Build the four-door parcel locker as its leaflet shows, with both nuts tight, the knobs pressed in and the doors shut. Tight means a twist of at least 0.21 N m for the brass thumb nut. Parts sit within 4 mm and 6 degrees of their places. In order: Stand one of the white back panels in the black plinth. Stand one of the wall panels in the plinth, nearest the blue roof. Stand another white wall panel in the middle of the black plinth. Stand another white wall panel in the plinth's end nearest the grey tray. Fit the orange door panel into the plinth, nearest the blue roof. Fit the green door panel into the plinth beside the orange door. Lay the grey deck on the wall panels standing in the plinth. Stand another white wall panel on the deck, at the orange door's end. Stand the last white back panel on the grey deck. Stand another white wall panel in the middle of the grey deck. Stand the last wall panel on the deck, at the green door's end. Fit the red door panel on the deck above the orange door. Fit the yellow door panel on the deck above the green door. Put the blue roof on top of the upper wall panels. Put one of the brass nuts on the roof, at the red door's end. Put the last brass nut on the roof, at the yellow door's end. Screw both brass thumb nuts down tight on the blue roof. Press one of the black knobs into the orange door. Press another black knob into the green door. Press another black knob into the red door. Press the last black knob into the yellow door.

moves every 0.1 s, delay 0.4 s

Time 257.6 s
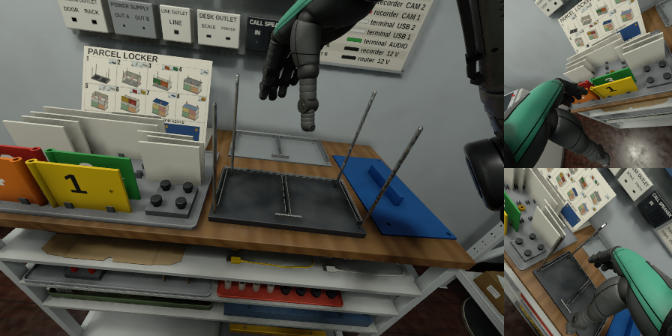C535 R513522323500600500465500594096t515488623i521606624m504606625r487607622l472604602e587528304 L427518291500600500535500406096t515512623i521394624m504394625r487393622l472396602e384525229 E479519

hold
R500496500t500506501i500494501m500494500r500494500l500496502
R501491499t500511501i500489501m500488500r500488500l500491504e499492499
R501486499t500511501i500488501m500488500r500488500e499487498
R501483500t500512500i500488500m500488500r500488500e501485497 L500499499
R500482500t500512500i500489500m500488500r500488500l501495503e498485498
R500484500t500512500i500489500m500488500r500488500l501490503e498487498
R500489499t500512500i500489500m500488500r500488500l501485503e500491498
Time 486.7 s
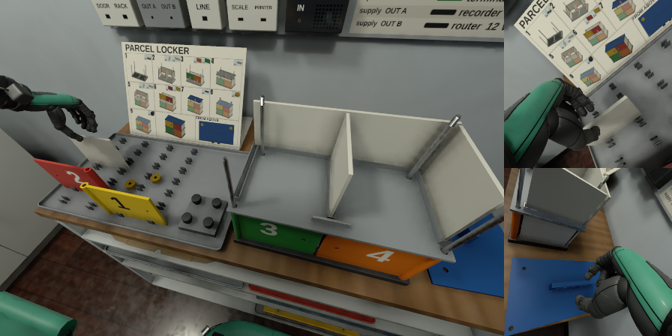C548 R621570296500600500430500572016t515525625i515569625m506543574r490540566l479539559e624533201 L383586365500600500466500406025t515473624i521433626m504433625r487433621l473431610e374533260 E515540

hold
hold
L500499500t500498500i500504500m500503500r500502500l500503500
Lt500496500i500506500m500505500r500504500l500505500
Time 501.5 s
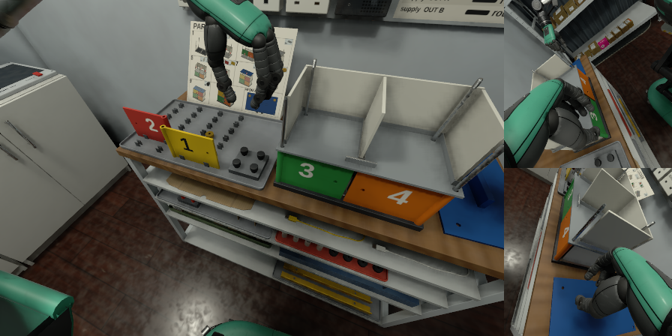C549 R621570296500600500430500571016t515525625i515569625m506543574r490540566l479539559e624533200 L495541324500600497406501534025t515474624i521433626m504433625r488433621l472431609e404524302 E515540

hold
L493503505500497500500
L485506512500493500500
L477510520500489500500
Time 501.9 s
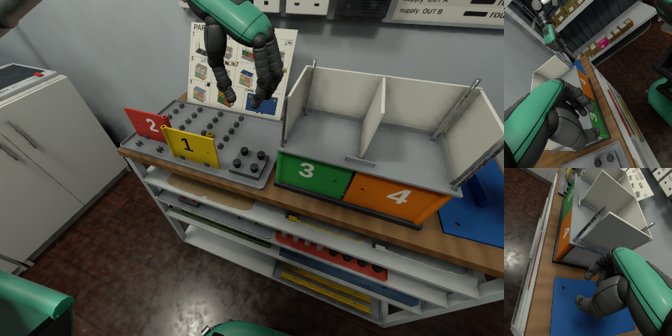C548 R621570296500600500430500572016t515525625i515569625m506543574r490540566l479539559e624534201 L495540324500600498406501534025t515474624i521433626m504433625r488433621l472431609e404524303 E515540

L472512524500486500500
L467515528501484500500
L464517531501482501500
L462518532500481501500
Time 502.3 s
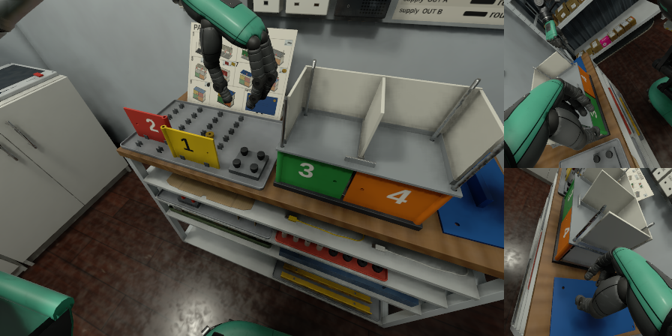C548 R621570297500600500430500572016t515525625i515569625m506543574r490540566l479539559e624534201 L492542326500600497405501530025t515474624i521433626m504433625r488433621l472431609e402525302 E515540

L461518533500481500500
L460518533501481500500e484503482
L460519534501481501500e488501486
L461519532501481501500
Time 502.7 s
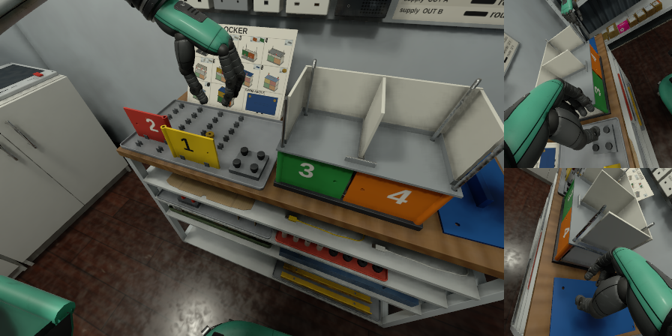C548 R621570296500600500430500572016t515525625i515569625m506543574r490540566l479539559e624534201 L480548337501600498400501509025t515474624i521433626m504433625r488433621l472431609e394529295 E515540

L462520531500481500500
L462519531501481500500
L462518532501481501500
L461518532501481501500
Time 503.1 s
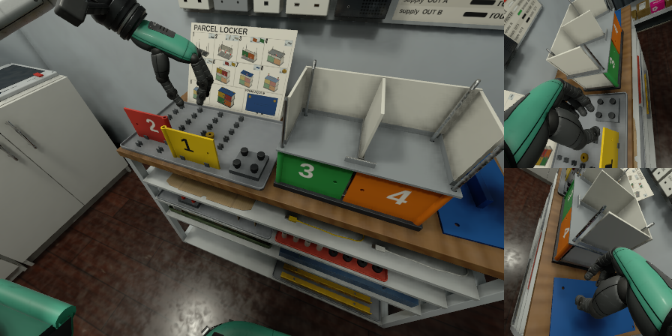C548 R621570297500600500430500572016t515525625i515569625m506543574r490540566l479539559e624534201 L464555351501600498402501481025t515474624i521433626m504433625r488433621l472431609e388530289 E515540

L460517531501481501500
L460518531501480500500
L460517531501481500500
L461518532500482501500
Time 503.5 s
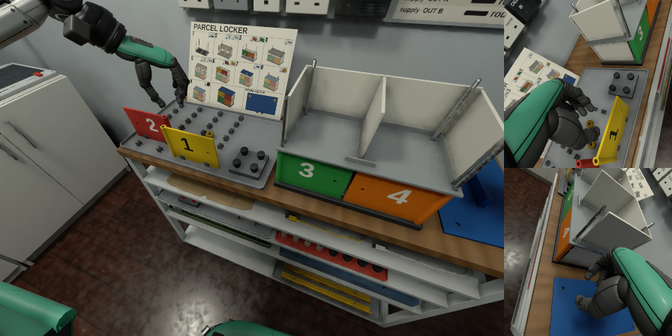C548 R621570296500600500430500572016t515525625i515569625m506543574r490540566l479539559e624533201 L448563364501600499410500456025t515474624i521433626m504433625r488433621l472431609e385532285 E515540

L462517533500483501500e507500509
L465517531501484501500
L468516528501485501500
L477516520501487500500
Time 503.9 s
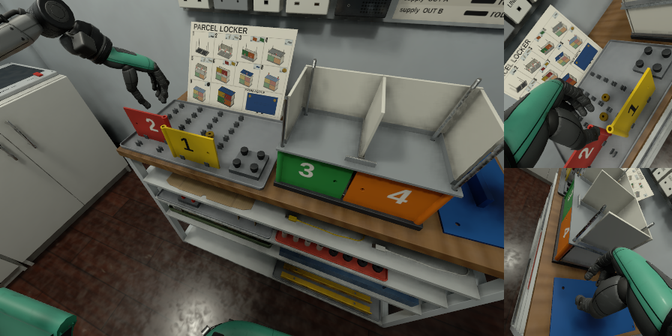C548 R621570296500600500430500572016t515525625i515569625m506543574r490540566l479539559e624534201 L432571377501600499426500433025t515474624i521433626m504433625r488433621l472431609e385534285 E515540

L485514514501489500500
L491513508
L495512505501497501500
L498508502
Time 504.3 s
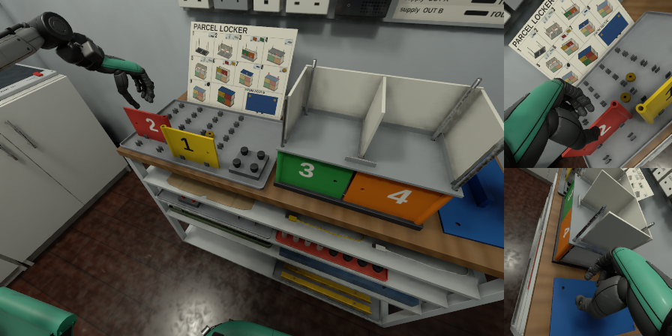C549 R621570296500600500430500572016t515525625i515569625m506543574r490540566l479539559e624533201 L417578389500600499443500418025t515474624i521433626m504433625r488433621l472431609e388534289 E515540

hold
L500500500500500500500
hold
hold
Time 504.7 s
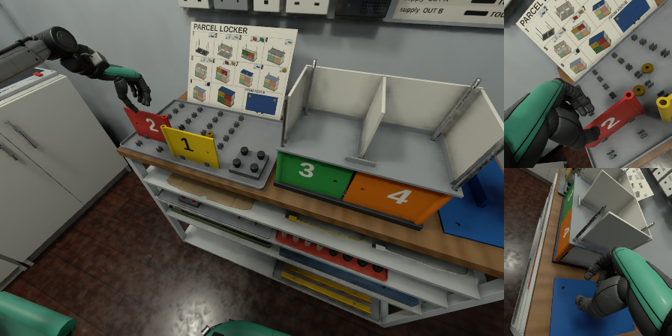C548 R621570296500600500430500572016t515525625i515569625m506543574r490540566l479539559e624533201 L412583394501600500451500413025t515474624i521433626m504433625r488433621l472431609e390536291 E515540

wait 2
L501503501
L501508502
L502511502
L502510501
L501508501
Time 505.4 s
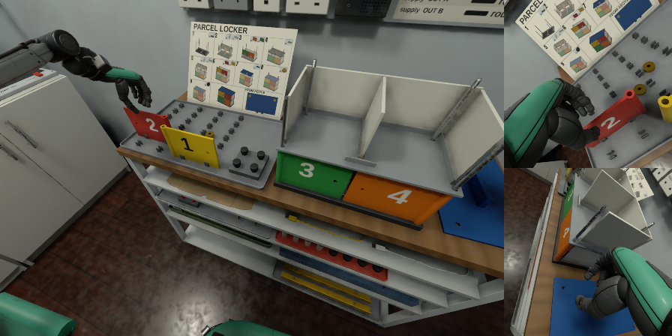C548 R621570296500600500430500572016t515525625i515569625m506543574r490540566l479539559e624533201 L412584394500600500452500412025t515474624i521433626m504433625r488433621l472431609e390536291 E515540

L501507500
L500505500
hold
hold
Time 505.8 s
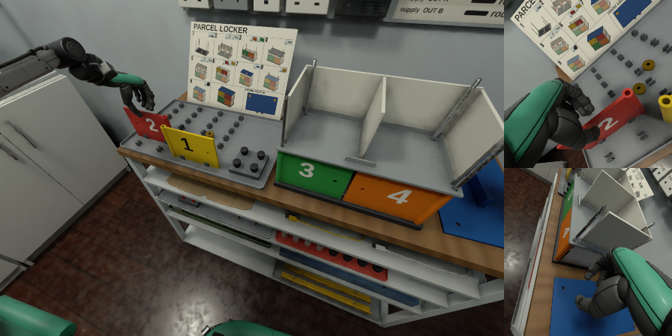C549 R621570296500600500430500572016t515525625i515569625m506543574r490540566l479539559e624533201 L413588395500600500452500412025t515474624i521433626m504433625r488433621l472431609e390537291 E515540

hold
Lt500495500i500506500m500505500r500505500l500505500
hold
Lt500495500i500507500m500505500r500505500l501505500
Lt500495500i500507500m500505500r500505500l501505500
Lt500496500i500506500m500505500r500505500l500504500
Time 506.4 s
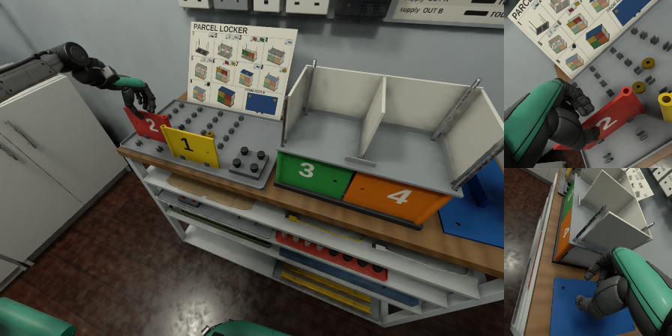C548 R621570296500600500430500572016t515525625i515569625m506543574r490540566l479539559e624533201 L413590395500600500452500412025t515474624i521433626m504433625r488433621l472431609e391538292 E515540

Lt500496500i500507499m500505500r500505500l500504500
Lt500495500i500506499m500505500r500505500l500504500
Lt500497500i500502500m500505500r500505500l500504500
Lt500500499m500505500r500505500l500504500
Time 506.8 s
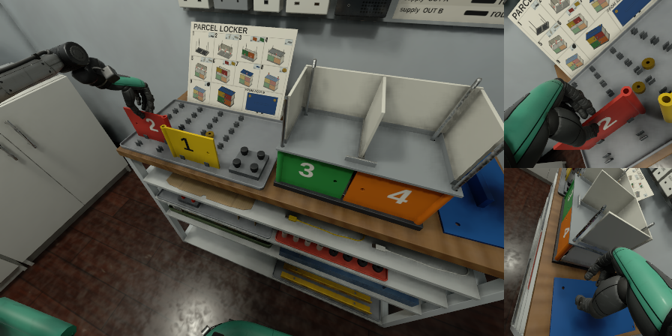C548 R621570296500600500430500572016t515525625i515569625m506543574r490540566l479539559e624533201 L413590395500600500452500412012t515468624i521441626m504439625r488439622l473437609e391538292 E515540

Lt500495498i499504498m500500499r500506500l500507500
Lt501489496i499508497m500500498
Lt501482494i499509496m500501498
Li500509496m500502499r501503499
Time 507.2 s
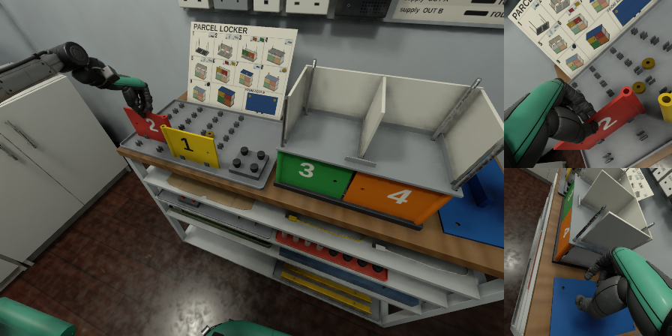C548 R621570296500600500430500572016t515525625i515569625m506543574r490540566l479539559e624534201 L413590395500600500452500412004t515465625i521446626m504446625r488445622l472442609e391538292 E515540

L500498500500501500500r501504498
L500497500500502500500i499510496
L501495500500503500500
L501493499500504500500
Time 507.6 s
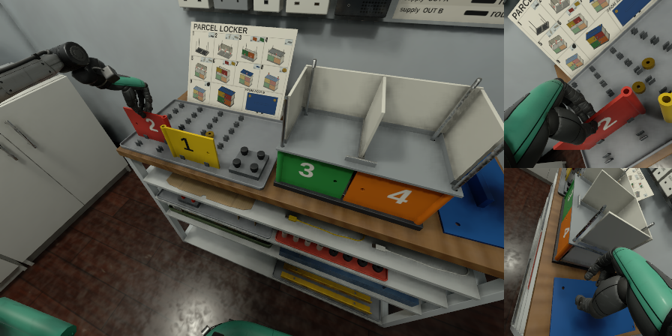C549 R621570296500600500430500572016t515525625i515569625m506543574r490540566l479539559e624533201 L413590395500600500452500412002t515464624i521447626m504447624r487450622l472449609e391538292 E515540

L501491499
L500490500500502500500
L500486500
L500480500
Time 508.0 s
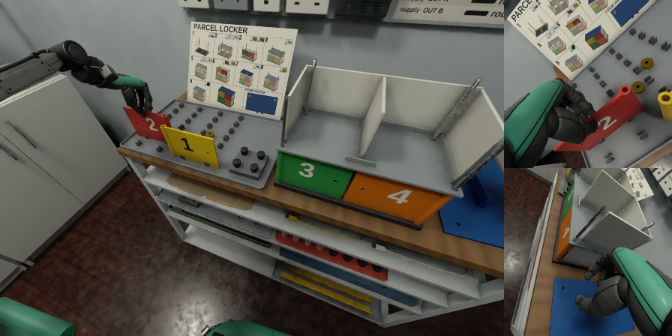C549 R621570296500600500430500572016t515525625i515569625m506543574r490540566l479539559e624533201 L413589395500600500450500414001t515463624i521446625m504447624r488450622l472449609e391538292 E515540

L500471500
L500461500
L500452500e504485505
L500446500e506481506
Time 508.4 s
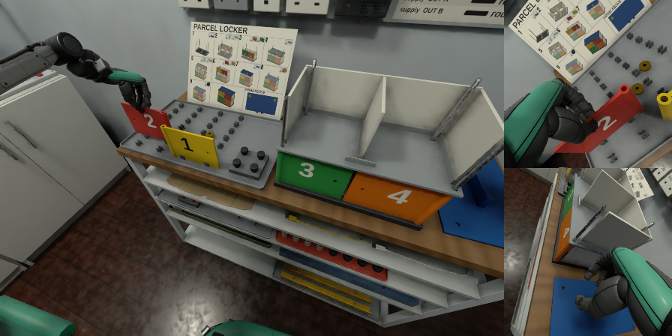C548 R621570296500600500430500572016t515525625i515569625m506543574r490540566l479539559e624533201 L413585395500600500447500415001t515463624i520446626m504447624r488451622l472449609e391537292 E515540

L500443500e508479506
L500443499
L502443498
L507442496t500486495i500511496m501503499r500502499
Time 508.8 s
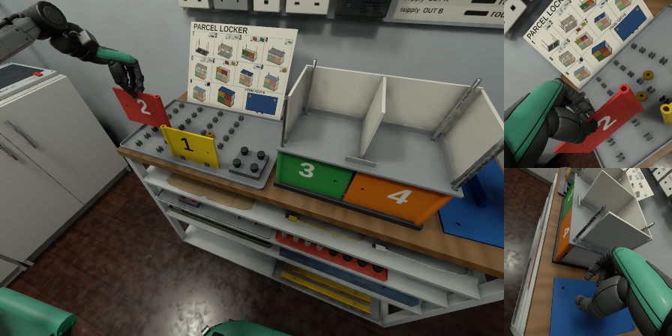C548 R621570296500600500430500572016t515525625i515569625m506543574r490540566l479539559e624534201 L413571395500600500447500415001t515463624i520446626m504447624r488451622l472449609e392533293 E515540

L516446492
L528455487
L538467482
L546479479
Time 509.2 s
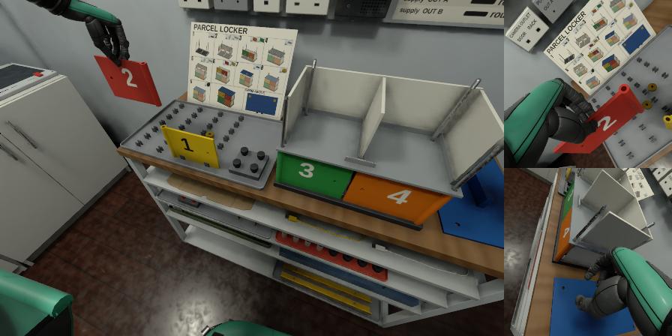C548 R621570296500600500430500572016t515525625i515569625m506543574r490540566l479539559e624534201 L413548395500600500447500415001t516463624i520446626m504447624r488451622l472449609e396525296 E515540

L550488477e494497493
L552492476
L553492474500500499500
L553493473
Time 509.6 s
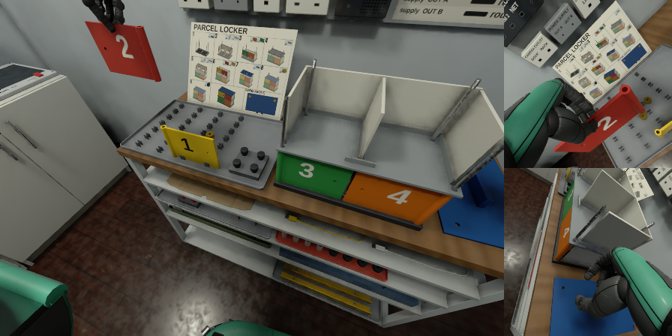C548 R621570296500600500430500572016t515525625i515569625m506543574r490540566l479539559e624534201 L423530390500600500447500415001t516463624i521446626m505448624r487450622l472449609e398519297 E515540

L552493473
L551493473e507493504
L551493474e510489505
L551493475
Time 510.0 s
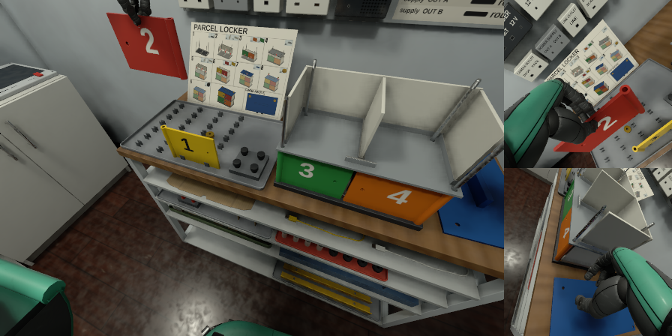C548 R621570296500600500430500572016t515525625i515569625m506543574r490540566l479539559e624534201 L444525380500600501447500415001t516463624i521446626m505448624r487450622l472449609e397518295 E515540

L552493476
L552494476500499499500
L552495475
L552494473
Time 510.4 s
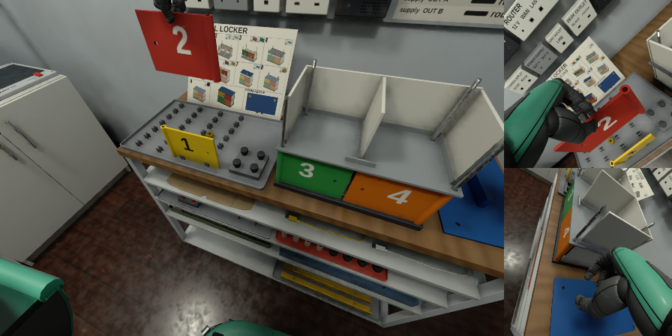C549 R621570296500600500430500571016t515525625i515569625m506543574r490540566l479539559e624534201 L465523369500600501447501415001t516463624i521446626m505448624r487450622l472449609e399516297 E515540

L552493473e527485510
L552493474e531482509
L552493474e533483508
L550494474e534485507
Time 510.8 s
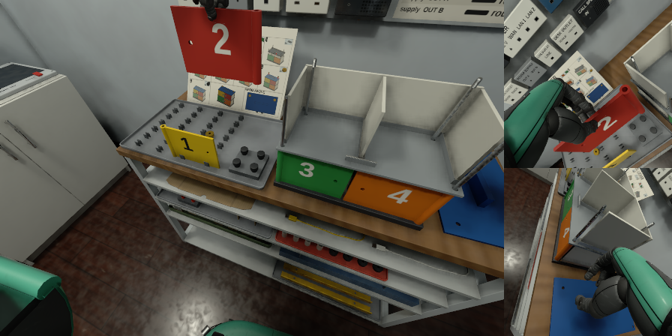C549 R621569296500600500430500572016t515525625i515569625m506543574r490540566l479539559e624533201 L486520359501600501448501415001t516463624i521446626m505448624r487450622l472449609e407512301 E515540

L550494475e536485505
L551494476501500499500
L553494475
L553494475
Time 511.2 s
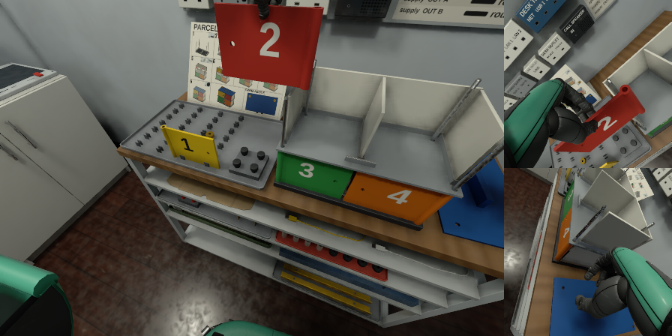C548 R621570296500600500430500572016t515525625i515569625m506543574r490540566l479539559e624534201 L507518348501600501448501415001t516463624i521446626m505448624r487450622l472449609e419505305 E515540

L552493475e547485495
L551492475e547485491
L550492474e548487488
L550493474e549490485
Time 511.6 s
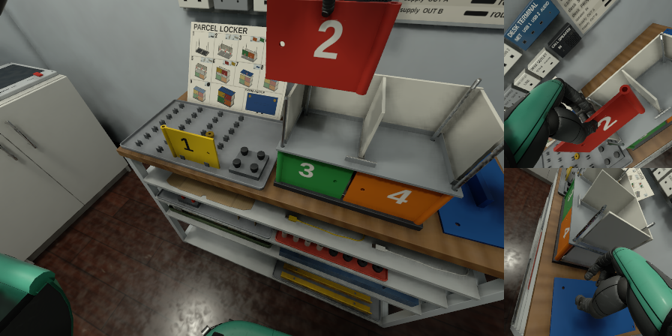C548 R621570296500600500430500571016t515525625i515569625m506543574r490540566l479539559e624534201 L528516338501600501448502415001t516463624i521446626m505448624r487450622l472449609e436500307 E515540

L549495475
L545497478e542491479
L538502482t499486496m500503498r501503498e534491479
L530508487501499499500e526496484
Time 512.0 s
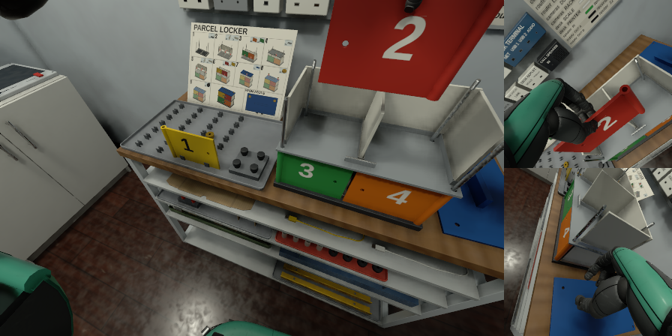C548 R621570297500600500430500572016t515525625i515569625m506543574r490540566l479539559e624534201 L549513328501600501448502415001t516463624i521446626m505448624r487450622l472449609e455494304 E515540

L520513491
L511515496
L504511499t500485495r500501499
L500505500
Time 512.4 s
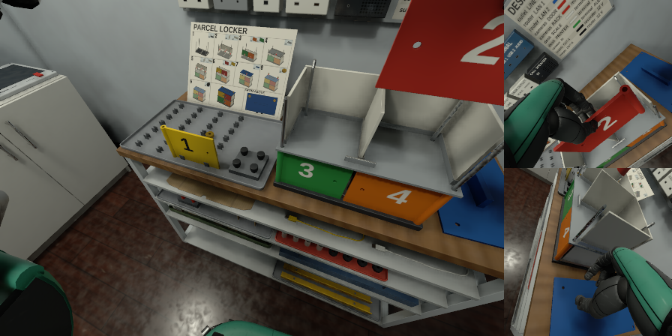C548 R621570296500600500430500572016t515525625i515569625m506543574r490540566l479539559e624534201 L568512319501600501448501415001t515463624i521446626m505448624r487451622l472449609e472491295 E515540

L499501499
hold
hold
L499502501498499500500
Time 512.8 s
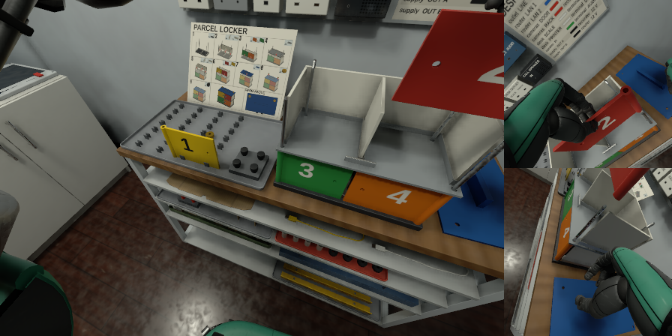C548 R621570296500600500430500571016t515525625i515569625m506543574r490540566l479539559e624534201 L574518316502600502449502414001t515463625i521446626m505448624r488451621l472449609e477492294 E515540

L498505501496499500500
L498506501495499500500
L499505501496499500500
L500503500497499500500
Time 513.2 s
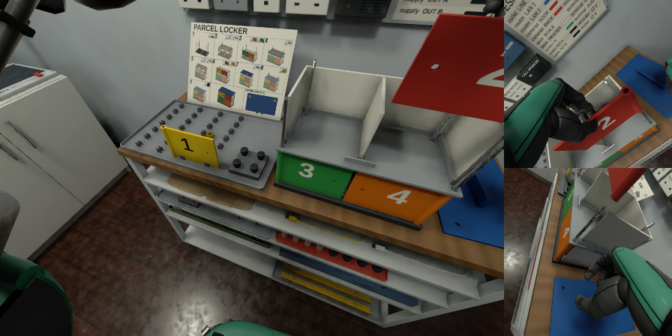C548 R621570297500600500430500572016t515525625i515569625m506543574r490540566l479539559e624534201 L574518316502600502449503414001t515463625i521446626m505448624r487450621l472449609e477492294 E515540

hold
hold
hold
hold
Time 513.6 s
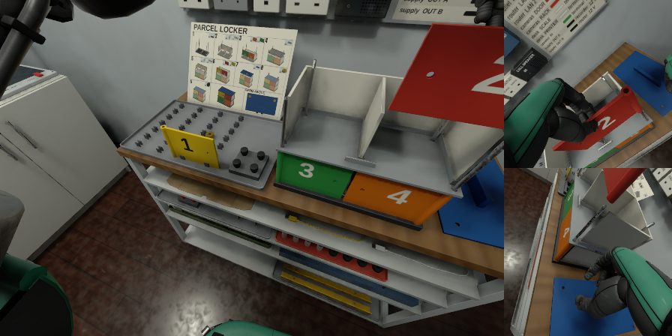C548 R621570296500600500430500572016t515525625i515569625m506543574r490540566l479539559e624534201 L573521316502600496450498413001t515463625i521446626m505448624r487450621l472449609e477494295 E515540

L499500500
L499502501
L500503501
L500503500
L500504499
L499504500500499500500
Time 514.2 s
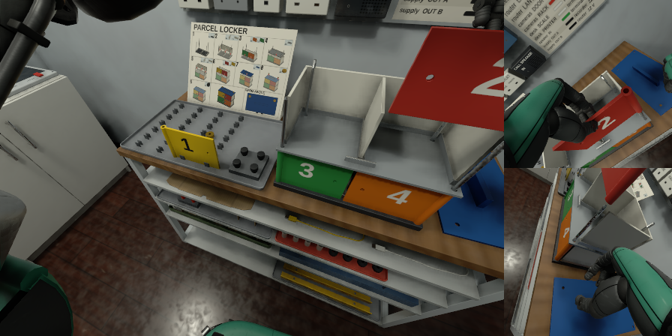C548 R621570296500600500430500572016t515525625i515569625m506543574r490540566l479539559e624534201 L573521316502600495450496413001t515463625i521446626m505448624r487450621l472449609e477494295 E515540

L499505500
L500505500
L500505500
L500504500
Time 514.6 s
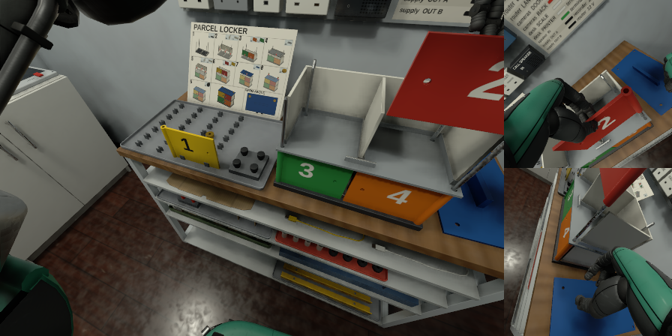C548 R621570296500600500430500572016t515525625i515569625m506543574r490540566l479539559e624534201 L573523316502600495450497413001t515463625i521446626m505448624r487450621l472449609e477495296 E515540

L500505500
L500505500
L500505500
L500504500
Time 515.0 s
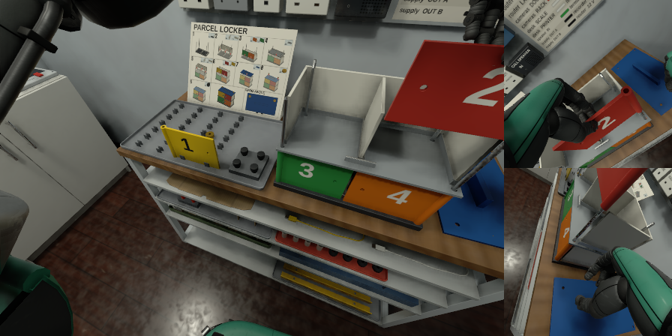C548 R621570297500600500430500572016t515525625i515569625m506543574r490540566l479539559e624534201 L573525316502600495451496413001t515463625i521446626m505448624r487450621l472449609e477496297 E515540

Lr500501500
hold
hold
L499506499
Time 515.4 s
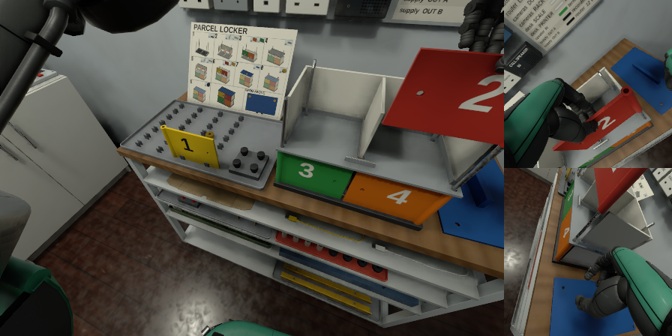C548 R621570297500600500430500572016t515525625i515569625m506543574r490540566l479539559e624534201 L573527317502600495451496413001t515463625i521446626m505448624r487450621l472449609e476496297 E515540

L499513499
L499521499e495504505
L499525499e494506506
L499530498e497509507
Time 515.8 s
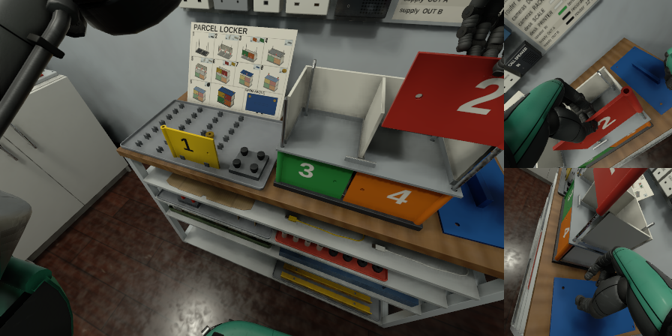C548 R621570297500600500430500572016t515525625i515569625m506543574r490540566l479539559e624534201 L574528317502600495451496413001t515463625i521446626m505448624r487450621l472449609e476497297 E515540

L499533498e498510507
L500531499
L500526499
L500520499
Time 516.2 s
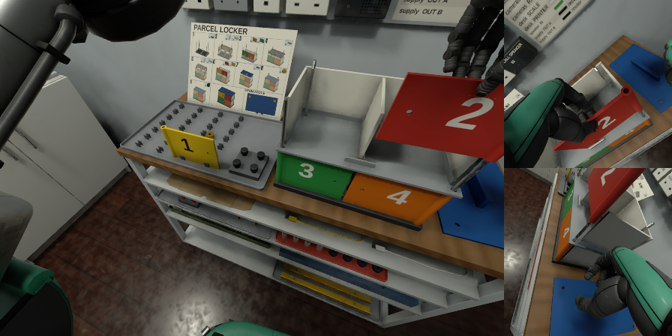C548 R621570297500600500430500572016t515525625i515569625m506543574r490540566l479539559e624534201 L573536316502600495451497413001t515463625i521446626m505448624r487450621l472449609e475499299 E515540

L500514499e499510505
L500511500e500513506
L500509501500501500500e500511505
L500506502e498506503
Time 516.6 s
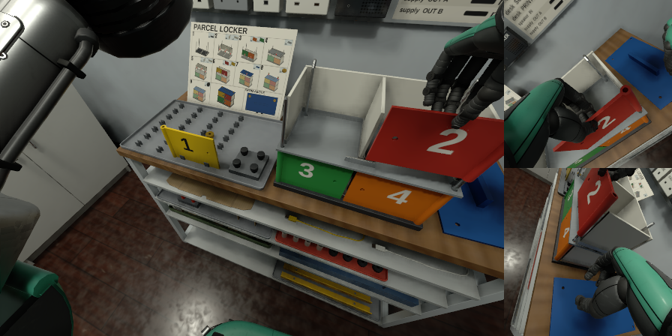C548 R621570296500600500430500572016t515525625i515569625m506543574r490540566l479539559e624534201 L573548316502600495451496413001t515463625i521446626m505448624r487450621l472449609e474502302 E515540

L500504502500502500500e500504502
L501502501500503500500
L501501501500503500500
hold
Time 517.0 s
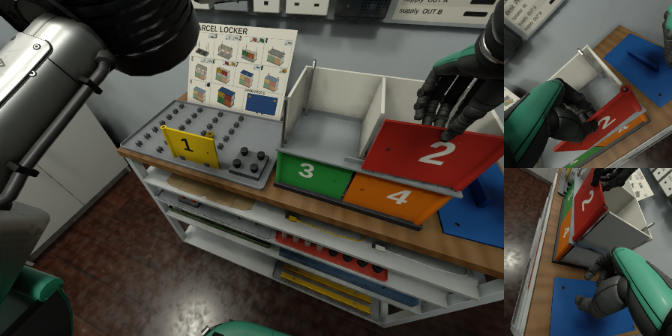C548 R621570297500600500430500572016t515525625i515569625m506543574r490540566l479539559e624534201 L573553316502600495451496413001t515463625i521446626m505448624r487450621l472449609e474507304 E515540

hold
hold
Lt500493497i500505498m500501499
Lt501500500i500501500m500501500r500501500
